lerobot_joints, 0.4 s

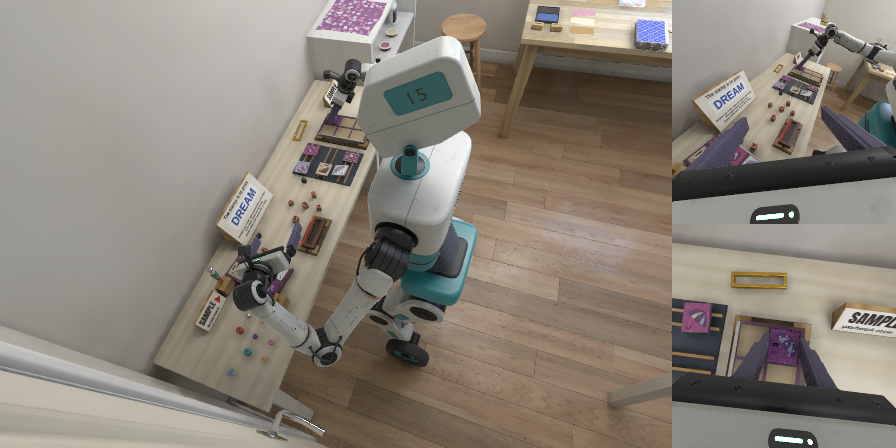R joints 42 70 -34 98 -107 77 17, 532 -433 46, 41 7 -91, 4 -100 -6, 51. L joints 24 44 28 119 -69 105 -4, 377 251 256, 30 -83 -47, -82 -47 31, 128. Torso joints 330. Base. Camera -103 641 1181, 30 -44 -85, -91 -39 -12
{"right_j1.pos": 41.7, "right_j2.pos": 70.0, "right_j3.pos": -34.0, "right_j4.pos": 97.7, "right_j5.pos": -107.5, "right_j6.pos": 76.5, "right_j7.pos": 17.2, "right_grip.pos": 40, "left_j1.pos": 24.3, "left_j2.pos": 43.7, "left_j3.pos": 27.9, "left_j4.pos": 119.2, "left_j5.pos": -69.3, "left_j6.pos": 104.6, "left_j7.pos": -3.8, "left_grip.pos": 100, "t1.pos": 330.1, "forward.pos": 0.0, "left.pos": 0.0, "turn_left.pos": 0.0}

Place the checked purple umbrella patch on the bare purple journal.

{"right_j1.pos": 40.5, "right_j2.pos": 70.7, "right_j3.pos": -34.2, "right_j4.pos": 99.1, "right_j5.pos": -109.7, "right_j6.pos": 74.3, "right_j7.pos": 18.0, "right_grip.pos": 35, "left_j1.pos": 24.4, "left_j2.pos": 43.7, "left_j3.pos": 27.8, "left_j4.pos": 119.2, "left_j5.pos": -69.4, "left_j6.pos": 104.6, "left_j7.pos": -3.8, "left_grip.pos": 100, "t1.pos": 330.0, "forward.pos": -0.2, "left.pos": 0.1, "turn_left.pos": 0.0}
